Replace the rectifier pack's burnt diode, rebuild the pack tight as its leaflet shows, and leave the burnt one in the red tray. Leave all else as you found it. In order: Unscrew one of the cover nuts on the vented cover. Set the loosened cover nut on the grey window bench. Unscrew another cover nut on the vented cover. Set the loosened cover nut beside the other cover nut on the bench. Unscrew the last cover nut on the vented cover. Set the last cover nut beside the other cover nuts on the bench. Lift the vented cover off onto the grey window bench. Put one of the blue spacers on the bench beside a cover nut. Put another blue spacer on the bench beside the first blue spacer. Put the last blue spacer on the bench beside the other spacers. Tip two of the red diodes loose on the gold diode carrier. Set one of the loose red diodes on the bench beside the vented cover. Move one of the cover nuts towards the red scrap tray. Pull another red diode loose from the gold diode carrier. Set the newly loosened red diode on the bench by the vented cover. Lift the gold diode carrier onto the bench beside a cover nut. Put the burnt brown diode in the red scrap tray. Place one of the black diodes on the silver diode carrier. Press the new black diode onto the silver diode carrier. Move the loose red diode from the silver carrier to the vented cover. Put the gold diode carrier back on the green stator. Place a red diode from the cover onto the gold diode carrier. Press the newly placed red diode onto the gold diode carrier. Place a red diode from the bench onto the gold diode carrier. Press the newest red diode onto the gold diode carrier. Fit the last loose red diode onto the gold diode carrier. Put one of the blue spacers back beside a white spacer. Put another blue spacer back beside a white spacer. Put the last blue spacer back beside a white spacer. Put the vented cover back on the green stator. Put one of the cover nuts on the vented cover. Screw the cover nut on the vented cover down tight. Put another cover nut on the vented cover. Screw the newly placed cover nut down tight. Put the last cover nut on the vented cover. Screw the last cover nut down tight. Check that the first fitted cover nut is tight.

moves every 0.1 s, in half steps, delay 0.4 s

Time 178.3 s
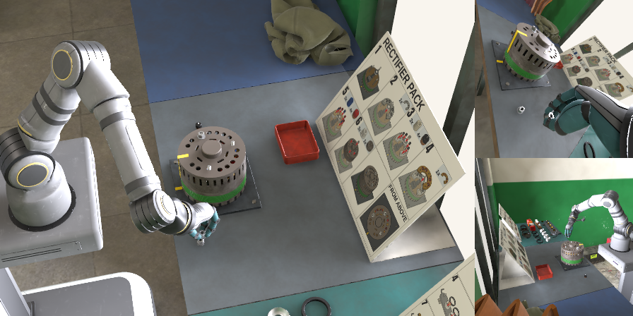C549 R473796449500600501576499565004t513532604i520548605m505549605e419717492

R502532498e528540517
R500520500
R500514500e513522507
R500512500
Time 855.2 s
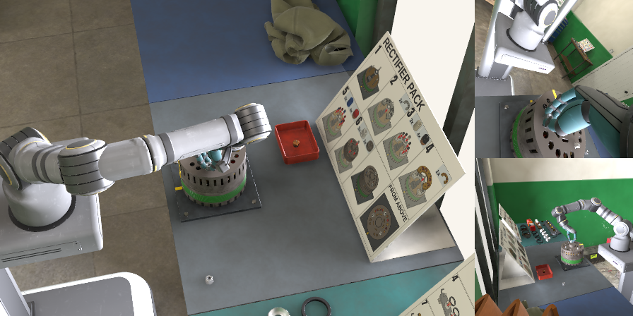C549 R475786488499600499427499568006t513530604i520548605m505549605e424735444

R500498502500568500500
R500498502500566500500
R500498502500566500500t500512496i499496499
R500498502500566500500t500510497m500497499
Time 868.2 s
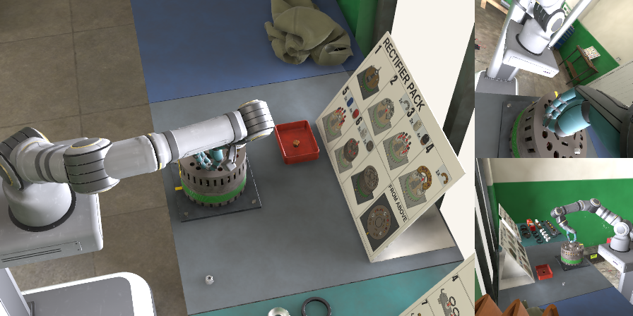C549 R475786488498600499420499560007t513530604i520549605m505549605e426736446

R502500502500568500500
R500498502500568500500
R500498502500568500500
R500498500500566500500
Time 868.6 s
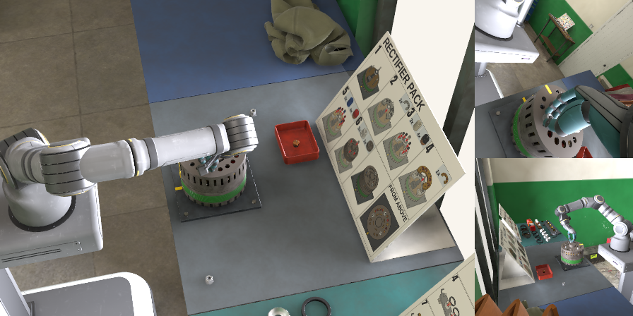C549 R475786488498600500453499588006t513530604i520549605m504549605e418731441

R500498500500566500500
R500500500500568500500
R500498502500568500500
R500498502500568500500
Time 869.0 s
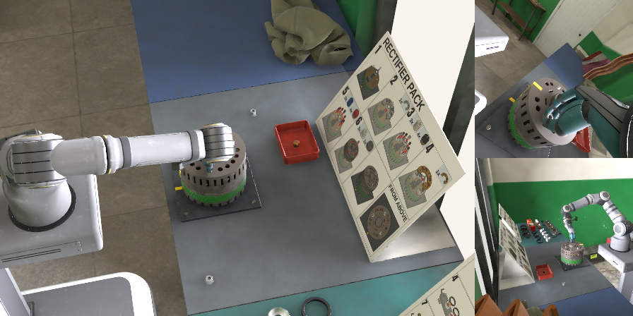C549 R476786488498600501495499600006t513530604i520549605m505549605e407724441

R502498502500566500500
R502498502500566500500
R502498502500566500500
R502498502500568502500
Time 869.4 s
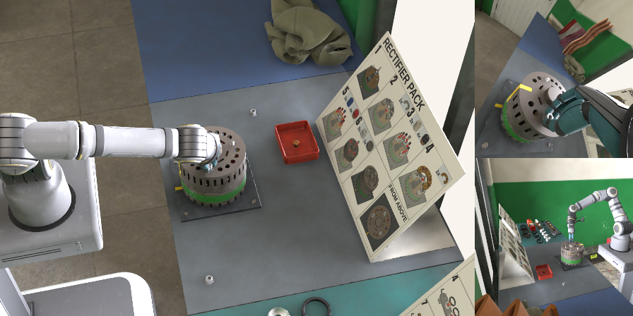C549 R476786488499600501538499593006t513530604i520548605m505549605e396716446

R502500502500568502500
R502500500500568502500
R502500500498566500500e476490545
R502500502498566500500
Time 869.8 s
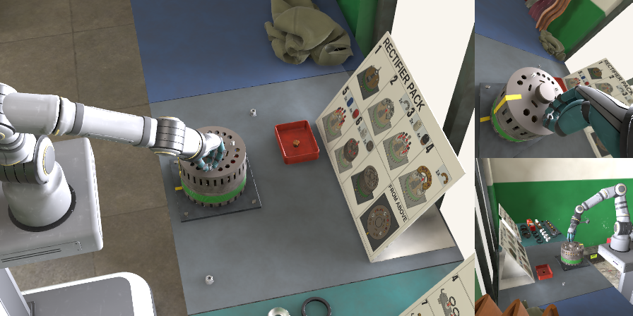C549 R476786488500600502573499568006t512530604i520548605m505549605e387709457

R500500502500566500500
R500500502502568502500
R500500502502568502500
R502500502500570500500
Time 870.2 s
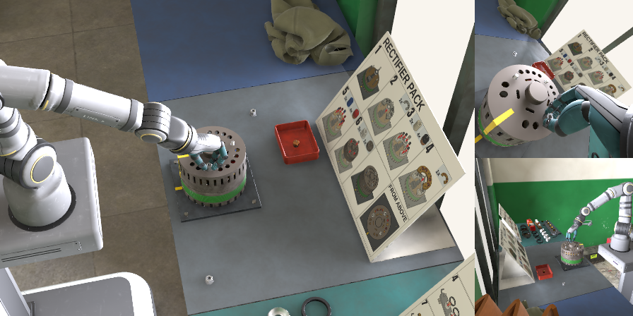C549 R476786488500600501595500531006t513530604i520548605m505549605e381705468

R502498500500570500500
R502498500500570500500
R502498500500568500500e535498525
R502498500500568500500
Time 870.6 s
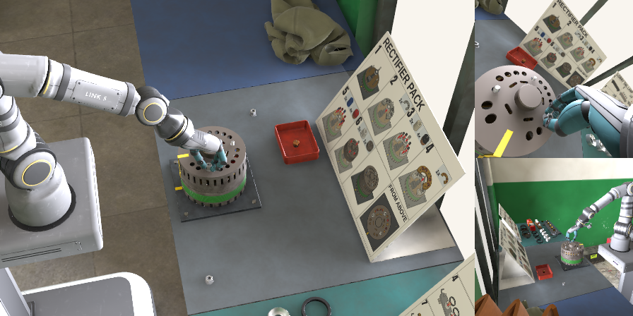C549 R476786487500600501599500489006t512531604i520548605m505550605e380705473

R502498500500568500500
R502500500500568500500
R502498500500568500500e530512577
R502498500500568500500
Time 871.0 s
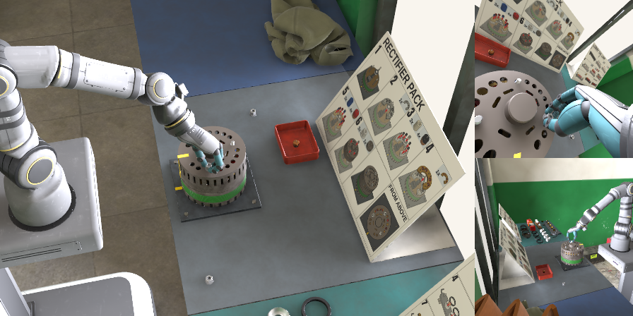C549 R476786487501600501585500447006t512531603i520548605m505550605e385704477

R502498500500568500500
R502498500500568500500
R502498500500566500500e539530564
R502498500500566500500
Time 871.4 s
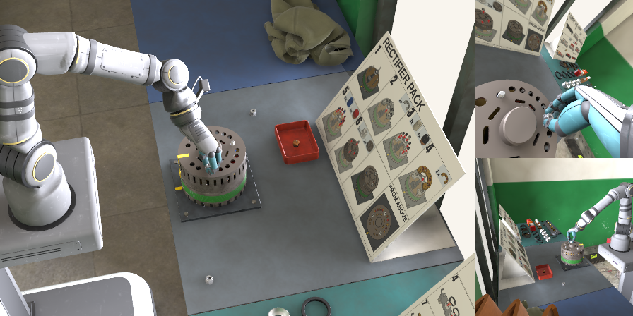C549 R476786487501600501555500416006t512530604i520548605m505549605e392705487

R502498500500566500500m500489495e542538558
R502498500500568500500
R502498500500568500500
R502500500500568500500
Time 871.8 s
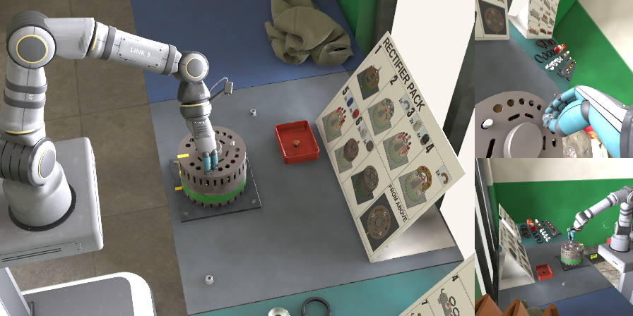C549 R475786487501600500514499401006t512531603i520548605m505550605e397710502

R502500500500564500500
R502500500502554500500t504516494m499488494e541526504
R500500500502540500500
R500498500502524500500
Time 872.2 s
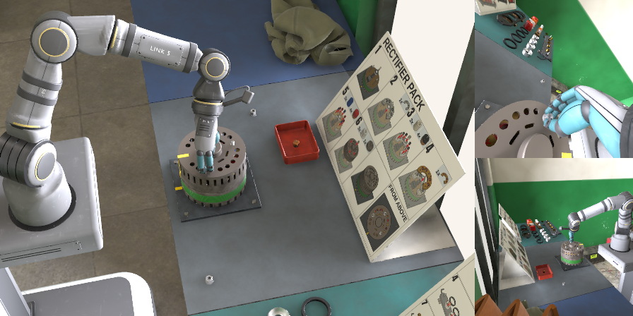C549 R475786487501600499471499404006t512531603i520548605m506550606e406717512

hold
hold
hold
Rt501508497i499496499m499494497
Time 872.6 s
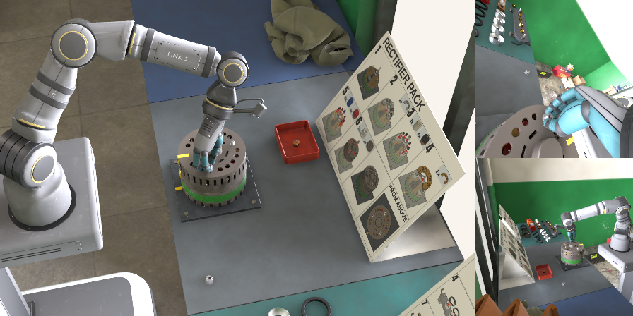C549 R475786488500600499439499421006t512531603i520549605m506550606e413723514

Rt499500500i500499500m500500501
Rt500499500i500501500m500501500
Rt500498500i500501500m501502500
R500500498t500498500i500502500m500503500
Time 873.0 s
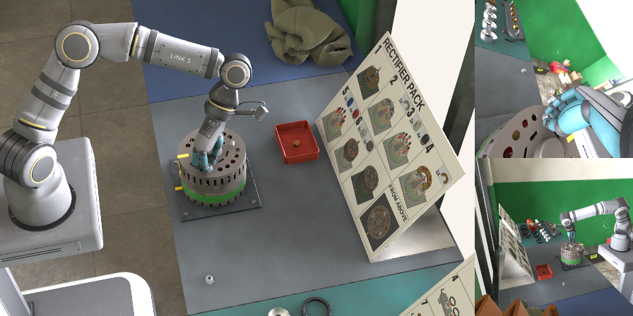C549 R475786488500600499435499424006t513531604i520549605m506550605e414724514

Rt500497500i500503500m500503500
Rt500495500i499505499m500505499
Rt500495500i499505499m500503499
Ri500503500
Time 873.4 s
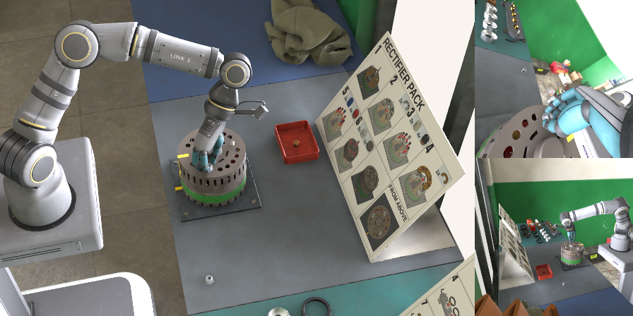C549 R475786488500600499435500424009t513529604i521551605m506552606e414724514

hold
Rt500498501
hold
hold
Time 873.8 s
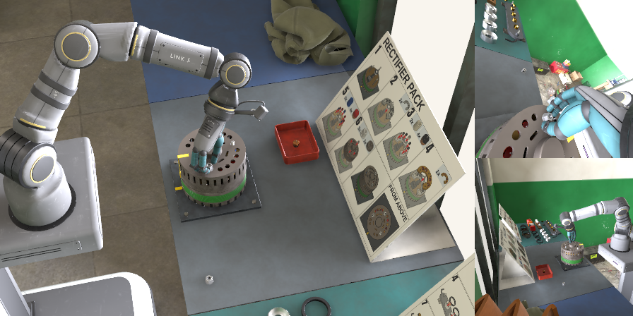C549 R475786488500600499435500424019t513525604i520556605m506556605e414724514

hold
R500494498500494500500
R500488498500486500500
R500484498500474500500
R500484498500462500500
R500488500500434500500e448462481
R500494500500408498500
R500498500500390498500e420438440
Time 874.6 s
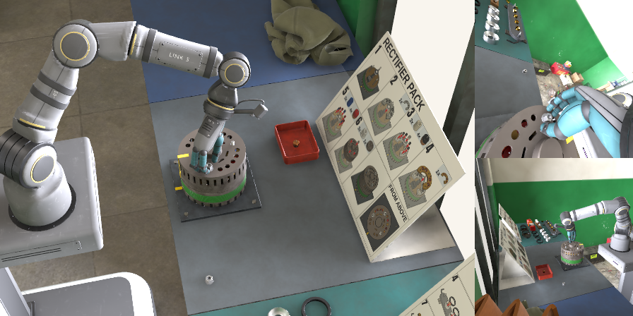C549 R475785488500600499438500421022t513522605i520556605m506556605e413723514

R500500498500384500500
R500500498500384500500
R500500498500384500500
R500502500500384500500e460474321
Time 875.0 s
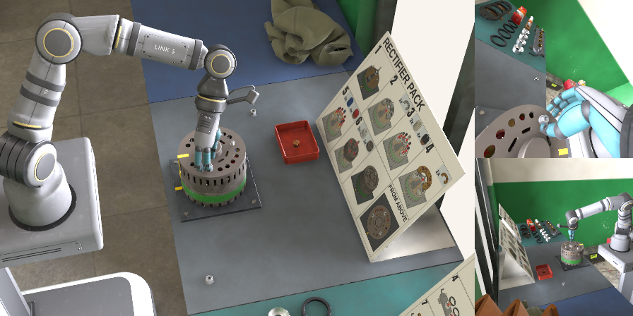C549 R475783487501600500472500404022t513522605i520556605m506556605e405716511

R502504500500384500500
R502500498502384498500e470518328
R502498498502384498500
R500498498502386498500
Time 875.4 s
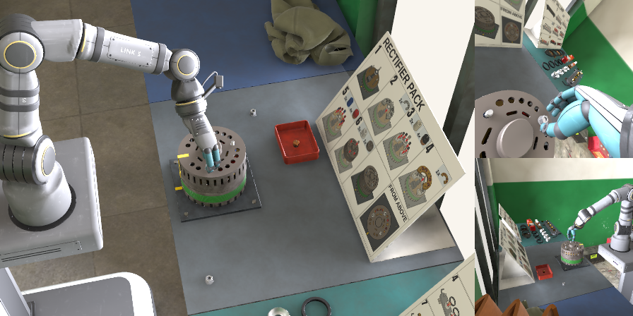C549 R476783487501600500544500410022t513522605i520556605m506556605e391706492

R502498498500386500500
R502498498500384500500
R502500498500384500500
R502502498500384500500
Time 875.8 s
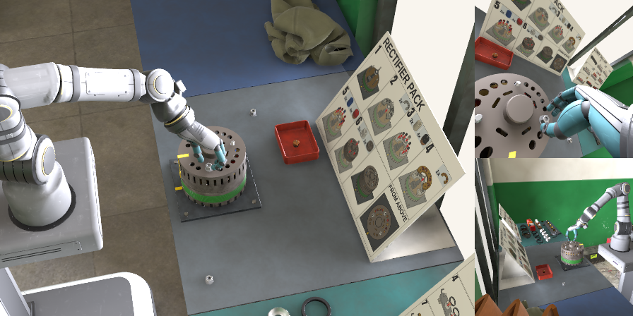C549 R476783487500600501594500465022t513522605i520556605m506556605e386708459

R504502500500384500500
R504502500500382500500e584630451
R502500500500382500500
R502500500500382500500
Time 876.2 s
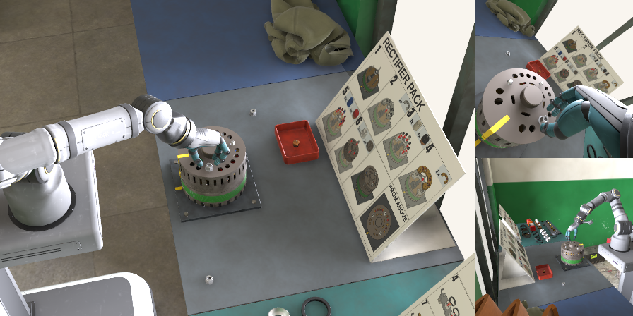C549 R476783488500600501593500537022t513522605i520556605m506556605e388725432

R502500502500384500500
R502500502500384500500e601540544
R502498500500384500500
R502498500498382500500
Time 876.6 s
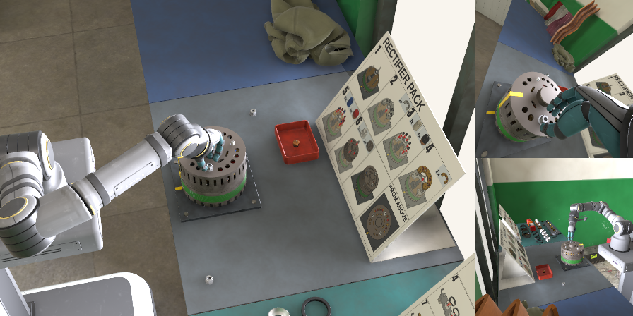C549 R476783488499600501534500594022t513522605i520556605m506556605e406752422

R502498500498382500500e572462577
R502498502498384500500e557432583
R500496502498390498500e541422584
R500498500498410498500e523432572
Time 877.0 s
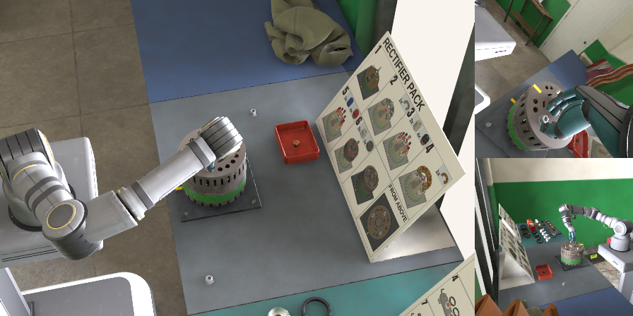C549 R476783488499600501461499592022t513522605i520556605m506556605e424758431

R500502500498436498500e510442557
R502506500500460498500e504460536
R502510498500476500500
R502510498500488500500e501488510
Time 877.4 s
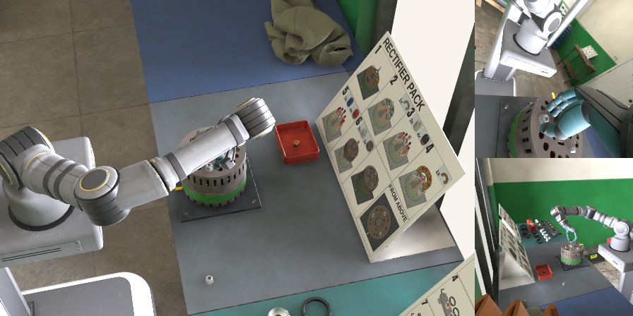C549 R475784489498600500414499550022t513522605i520556605m506556605e432749442

R500508500
hold
hold
hold
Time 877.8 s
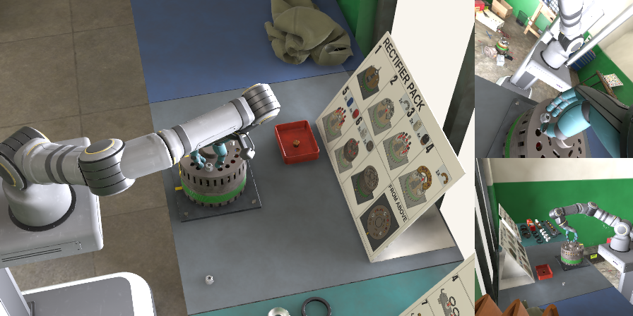C549 R475785488499600500402499520022t513522605i520556605m506556605e433742450

R500500498e496492504
R500500496t500504500i500498500m500498500
Rt500506500i500496500m500496500
Rt500506500i500496500m500496500
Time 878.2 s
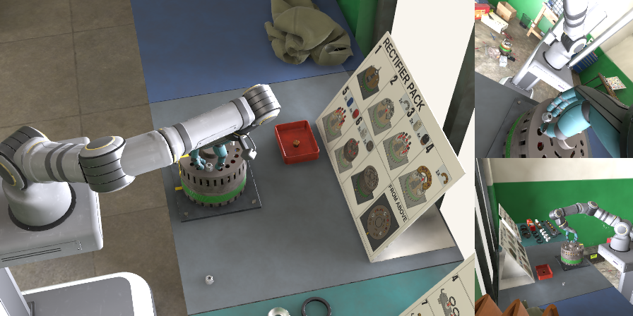C549 R475786488499600499402499518022t513522605i520556605m506556605e433741451

Rt500505500i500495500m500496500
Ri500495500m500495500
Rt500504499i499499500m500499500
Rt501511496i499496498m499496498
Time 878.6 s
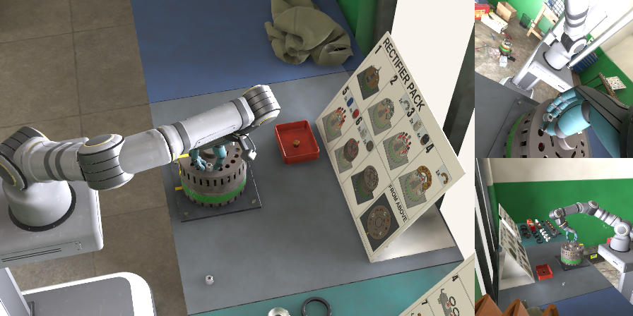C549 R475786488499600499402499518015t513526605i520554605m506554605e433740451

Rt502517493i498494497m499493496
hold
Ri499494498m500493497
Rt501515494i499494498
Rt502518492i499493497m500491496
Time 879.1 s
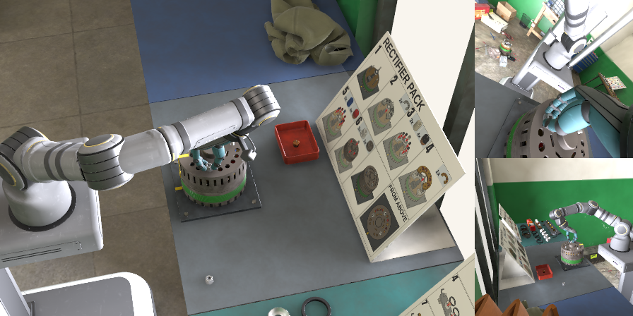C549 R475786488499600499402499518007t513531604i520550605m505551605e432740451

Rt501516493m500492496
Ri498493498
Rt502519492i498493498m500490496
Rt501515494i499494498m500492496
R500498500500502500500
R500498500500512500500
R498498500500524500500i498495498
R498498500498542500500
R498498500500554500500
R498498500500562500500
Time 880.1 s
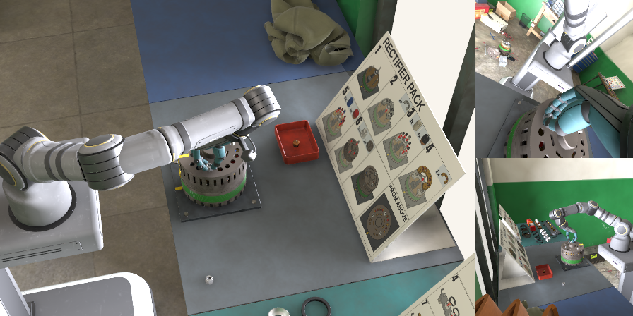C549 R475786488499600499402499519006t513532604i520549604m505551605e433740451

R498498500500564500500
R500498500500566500500
R500498500500566500500t501517493i499494498
R500498500500566500500t501515494i499495498
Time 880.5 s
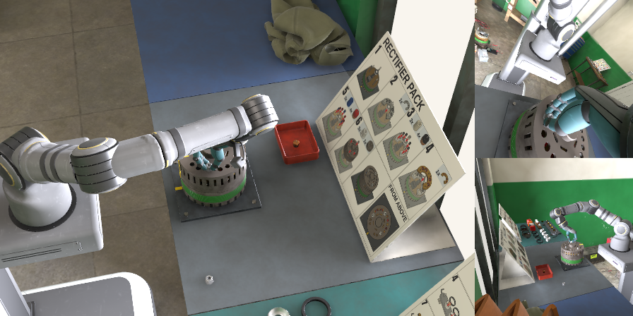C549 R475786488499600499411499545006t513531604i520549604m505551605e430738448

R500498500500562500500
R500498500500552500500
R500498500500540500500
R500498502500524500500
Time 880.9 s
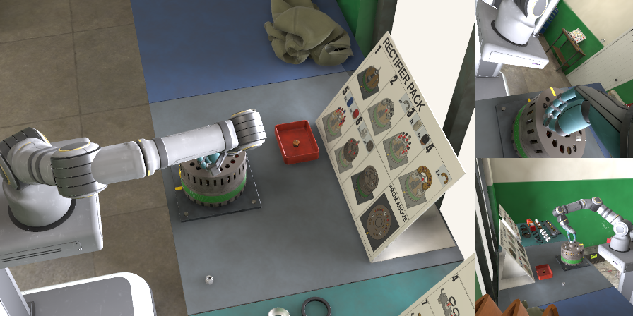C549 R475786488499600500437499578006t512532604i520549604m505551605e423735443

hold
hold
Rt502518493i499493498m499489496
Rt502521491i498492497m499488495
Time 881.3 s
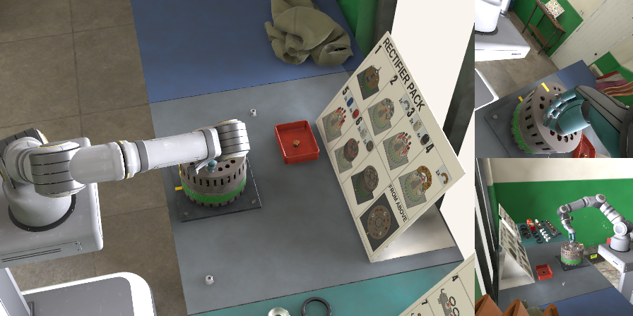C549 R475786488499600500464499593006t512532604i520549604m505551605e415730440

R502498502500500500500t503523490i498491497m499487494
R502500502500508500500t503523489
R502500502500520500500
R500498502498534500500t502522490m501489494
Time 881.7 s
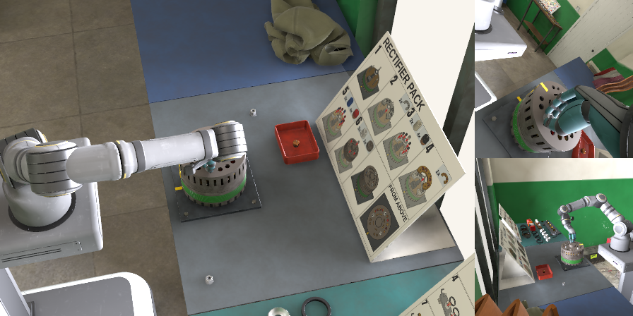C549 R475786488499600500467499594005t512532604i520548604m505551605e414729440

R500498502500546500500t502521491i498492497
R500500502500552500500t502520491
R500498500500554500500t501513495i499496498m500493496
R500498500498554500500t501511496i499497499m499494497
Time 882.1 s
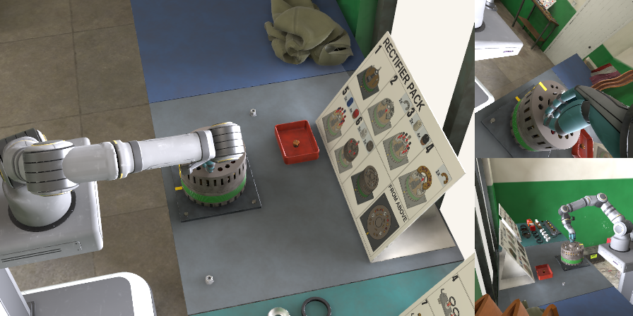C549 R476786488498600501475499597004t513532604i520548605m504550605e412729439

R500498502500552500500t501510497i499498499
R502498502500544500500t501511496i499497499m500493497
R502500502500532500500t502514495i499495498m500492496
R502500500500518500500t502513495i499496498m500494497
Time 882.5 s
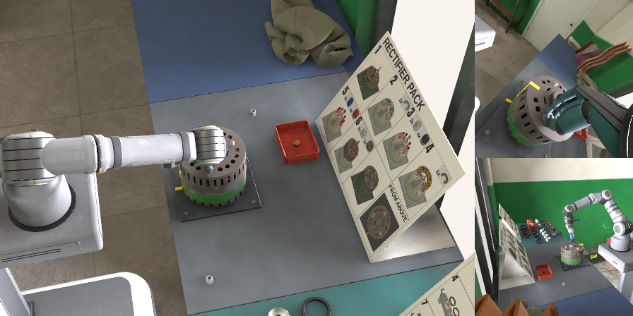C549 R476786488499600501508499600006t512532604i520548604m505551605e404723440

Rt502516494i498495498m500493497
Rt502518492i498494498m500492496
Rt503522490i498491497m500490495
hold
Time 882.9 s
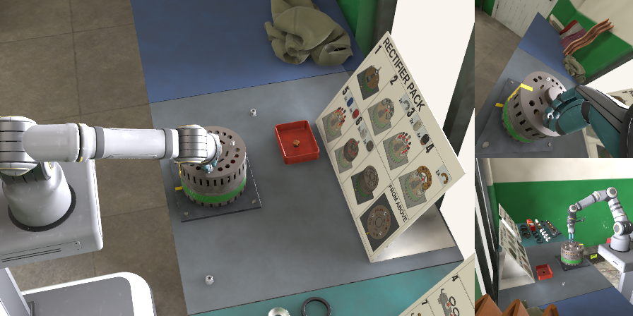C549 R476786488499600501533499594005t512531604i520548604m505549604e397718443

R502498502500502502500t503523490i498490496m499489495
R502498502500510502500t503522490
R502500502500520500500t503521491i497492497
R502500502498534500500t503518492m501492496
R502498502498546500500t502517493i498493497m501494497
